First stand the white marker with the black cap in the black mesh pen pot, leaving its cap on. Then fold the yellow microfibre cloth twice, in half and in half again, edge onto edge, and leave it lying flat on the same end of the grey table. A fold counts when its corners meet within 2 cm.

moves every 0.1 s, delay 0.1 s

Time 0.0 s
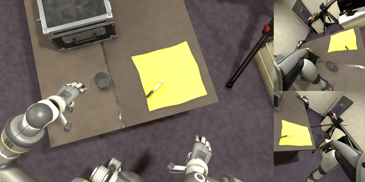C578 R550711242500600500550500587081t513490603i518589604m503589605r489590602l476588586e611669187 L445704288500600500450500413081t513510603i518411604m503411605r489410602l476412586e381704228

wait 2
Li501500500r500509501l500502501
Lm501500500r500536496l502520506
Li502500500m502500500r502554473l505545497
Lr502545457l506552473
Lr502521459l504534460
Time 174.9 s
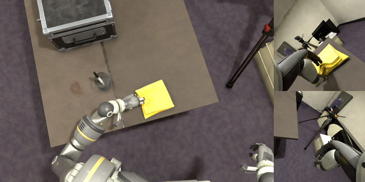C578 R615732238500600500550501587011t512528605i520551605m505551605r492534555l482533550e621687140 L500782296532593517413536467033t512484604i520437606m505438605r492466555l482467550e417758223

L504505502503501487500t500502500i500498500m500498500
L504505502504501486500i500499500m500499500
L503506502504501485500t500502500i500498500m500498500
L504506503503501486500i500499500m500499500
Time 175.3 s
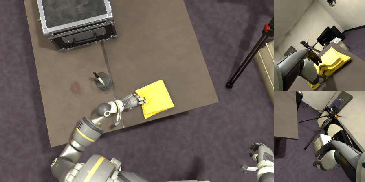C578 R615732238500600500550500587011t512528605i520551605m505551605r492534555l482533550e621687140 L502784297549585520420553471037t512485604i520436606m505436605r492466555l482467550e416758221

L505505504502500490500t500502500m500499500
L508503504502500493500
L511503504
L513503504
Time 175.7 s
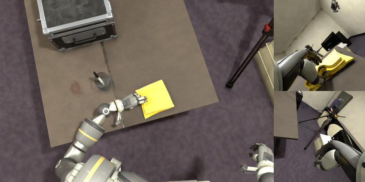C578 R615732238500600500550500587011t512528605i520551605m505551605r492534555l482533550e621687140 L505786298560577523428564473039t512487604i520435606m505435606r492466555l482467550e420760219

L514501503
L513499500
L511498496
L509497490
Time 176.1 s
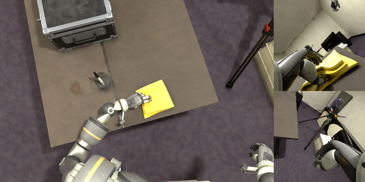C578 R615732238500600500550500587011t512528605i520551605m505551605r492534555l482533550e621687140 L510786299560577523428564473040t512487604i520435606m505435606r492466555l482467550e424762221

L507498486
L506499485
L506499484
L506500483
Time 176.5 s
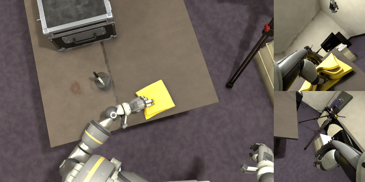C578 R615732238500600500550501587011t512528605i520551605m505551605r492534555l482533550e621687140 L514785294560577523428564473040t512487604i520435606m505435606r492466555l482467550e424762218

L506500484
L505500485
L503499491
L501500497
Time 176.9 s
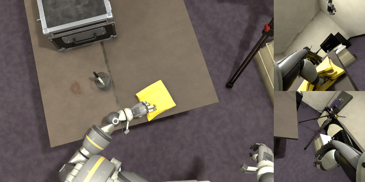C578 R615732238500600500550501587011t512528605i520551605m505551605r492534555l482533550e621687140 L516785287560577523428564473040t512487604i520435606m505435606r492466555l482467550e424762213

hold
hold
L499497500
L499495500
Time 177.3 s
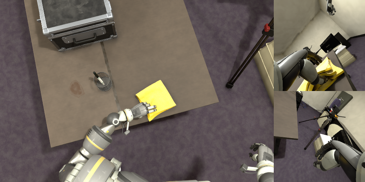C578 R615732238500600500550501587011t512528605i520551605m505551605r492534555l482533550e621687140 L516785287560577523428564473040t512487604i520435606m505435606r492466555l482467550e424762213

L500493500
L501493500
L501495501
hold
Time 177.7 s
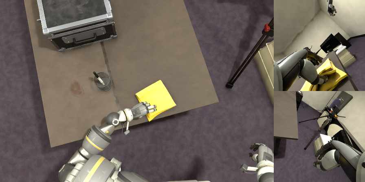C578 R615732238500600500550500587011t512528605i520551605m505551605r492534555l482533550e621687140 L516782287560577523428564473040t512487604i520435606m505435606r492466555l482467550e424762213

hold
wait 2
L500502499498500504500t501496500i500504500m500504500
L500503499497500508500i500502500m500502500
L499503499496500510500t501490499i500505499m500505499r500500499l500500499
